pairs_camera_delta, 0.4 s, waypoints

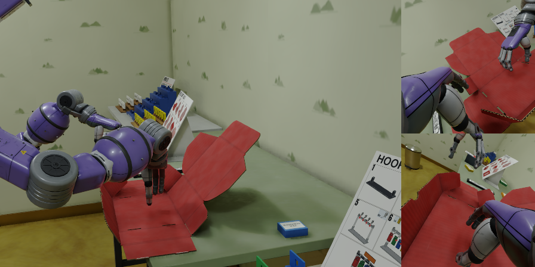R -139 172 1324, -3 97 23, -3 -23 97, 61, tips 15 11 124, 21 87 125, 4 87 125, -13 89 122. L -274 60 1523, 22 97 3, -97 22 3, 87, tips 15 4 125, 21 -98 126, 4 -97 126, -13 -98 122. Base. Camera 1305, -3 -98 -21

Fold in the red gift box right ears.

R: position x=+10 y=-45 z=-27 rotation rx=+2.4 ry=+14.0 rz=+8.9 grip=-21 thumb thumb_x=+0 thumb_y=+9 thumb_z=-1 index index_x=+0 index_y=-11 index_z=+0 middle middle_x=+0 middle_y=-10 middle_z=+0 ring ring_x=+0 ring_y=-11 ring_z=+0 | L: position x=+1 y=+25 z=-92 rotation rx=+8.1 ry=+0.1 rz=+1.9 grip=+9 thumb thumb_x=+0 thumb_y=+8 thumb_z=-1 index index_x=+0 index_y=-7 index_z=-1 middle middle_x=+0 middle_y=-9 middle_z=+0 ring ring_x=+0 ring_y=-9 ring_z=-1 | base forward=+0 left=+0 turn_left=+0.0
